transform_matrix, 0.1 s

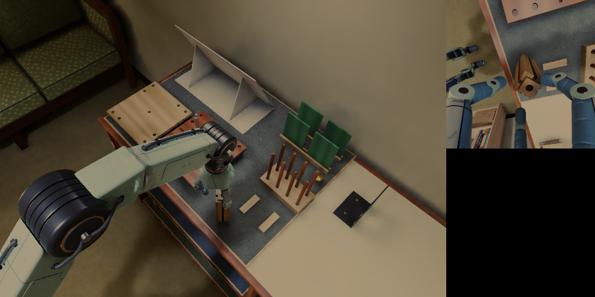R 603 25 1017, 0 0 -100, 71 -70 0, 61, tips 0 -32 147, 36 21 147, -36 21 147. Base. Camera 323 -294 1876, 38 40 -83, 73 -69 0
matrix: 0.703 0.711 -0.002 0.603 0.711 -0.703 -0.005 0.025 -0.004 0.002 -1.000 1.017; gripper: 0.061; thumb: 0.000 -0.032 0.147; index: 0.036 0.021 0.147; middle: -0.036 0.021 0.147
base: 0.000 0.000 0.000

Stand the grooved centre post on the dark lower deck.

matrix: 0.703 0.711 -0.001 0.605 0.711 -0.703 -0.005 0.025 -0.004 0.002 -1.000 1.008; gripper: 0.060; thumb: 0.000 -0.031 0.146
